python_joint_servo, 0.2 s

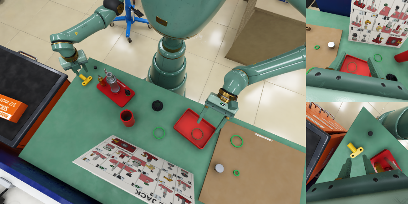R joints 29 -4 6 70 132 121 73, 489 -243 92, 1 0 -100, -87 49 -1, 34. L joints 33 83 -79 121 6 -49 -70, 391 406 179, 74 7 -67, 9 -100 0, 67. Torso joints 549. Base. Camera 660 321 853, -30 -21 -93, -58 81 1
right.servo_j([0.508, -0.068, 0.105, 1.226, 2.311, 2.106, 1.281])
right.gripper.move(0.034)
left.servo_j([0.577, 1.441, -1.379, 2.109, 0.099, -0.854, -1.217])
left.gripper.move(0.067)
torso.move(0.549)
base.move(0.000, 0.000, 0.000)

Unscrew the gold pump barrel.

right.servo_j([0.503, -0.094, 0.111, 1.285, 2.231, 2.198, 1.387])
